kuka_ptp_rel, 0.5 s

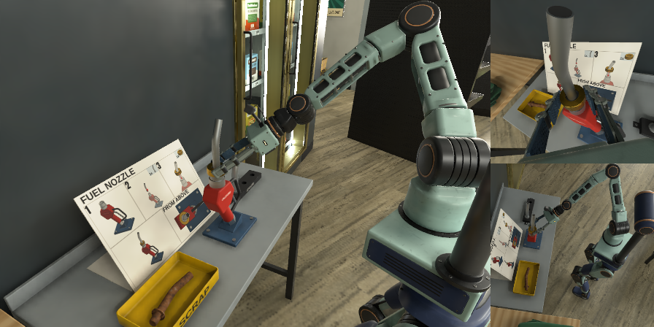R joints 45 46 70 128 0 -6 124, 520 264 280, 45 68 -57, 84 -55 0, 54. Torso joints 380. Camera -152 719 720, 68 -56 -47, -64 -77 0

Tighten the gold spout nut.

PTP_REL {A1 -6.69, A2 -8.12, A3 -4.00, A4 5.27, A5 8.45, A6 -13.25, A7 6.97}
GRIP(39.6)
